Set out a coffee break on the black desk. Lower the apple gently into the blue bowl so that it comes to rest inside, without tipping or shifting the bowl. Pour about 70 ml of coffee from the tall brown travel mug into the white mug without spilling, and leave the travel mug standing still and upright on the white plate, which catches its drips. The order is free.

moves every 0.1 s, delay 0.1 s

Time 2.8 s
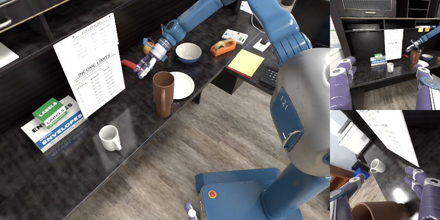C553 R474698450434558451483552584089t500446645i512552647m488552647e581615485 L503659283442506581582510557126t500575645i512426647m488426647e612619221

R507531569514532490500
R511528581519536490500
R519523588520538488500
R524515591520539490500
R528505587521538495500
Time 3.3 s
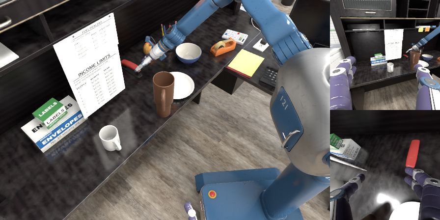C553 R475717490436576511544524586089t500446645i512553647m488553647e575616483 L503659283442506581582510557126t500575645i512426647m488426647e612619221

R528495577522535500500
R529489568521531502500
R526486553519525503500
R522485540516519504500
R517486527511513503500
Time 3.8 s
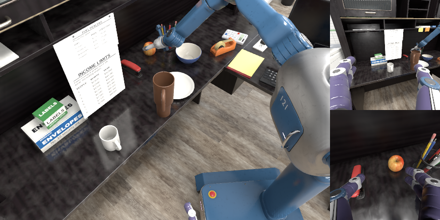C553 R486715526455561565583502556089t500446645i512553647m488553647e569618480 L503659283442506581582510557126t500575645i512426647m488426647e612619221

R513490515506508501500
R509494507503503500500
R506496503502501500500
hold
hold
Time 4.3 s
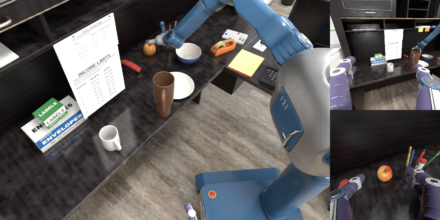C553 R489713531460554574588500548089t500446645i512553647m488553647e568618479 L503659283442506581582510557126t500575645i512426647m488426647e612619221

hold
hold
R505498502
R504498502
hold
hold
